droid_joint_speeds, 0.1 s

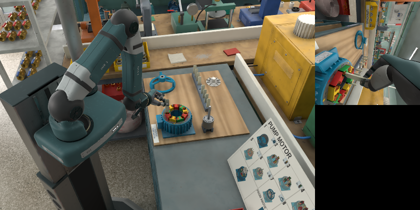R joints -85 53 135 -72 -63, 123 474 182, 58 55 -59, -65 76 7, 0, tips 17 38 124, 17 52 125, 6 45 62. Torso joints 859. Base. Camera 727 -351 1113, -46 57 -68, 80 60 -4

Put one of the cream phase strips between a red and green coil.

[0.00, 0.05, -0.03, -0.02, -0.05, 1.00, 0.000, 0.000, 0.000, 0.000, 0.000, 0.000, 0.000, 0.000, 0.000, 0.000, 0.000, 0.000, 0.00]
